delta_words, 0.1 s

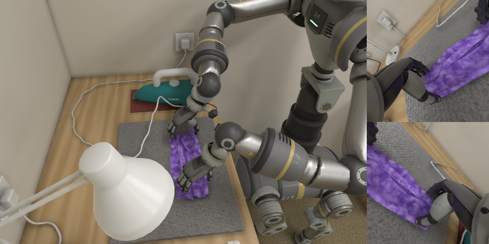R 13 680 658, 14 99 2, -98 15 -16, 61, tips 13 3 104, 18 76 105, 3 76 105, -11 77 102, -23 76 91. L 45 678 470, 14 99 2, 98 -14 15, 61, tips 13 -3 104, 17 -76 105, 3 -76 105, -11 -77 102, -23 -78 91. Camera 1633, 1 69 73, 100 -1 0

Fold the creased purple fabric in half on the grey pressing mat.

R right 4 up 1 tipright 3 open 1t500500500i500500500m500500500r500500500l500501500 L right 4 tipaway 1 tipright 3t500500500i500500500m500500500r500500500l500500500
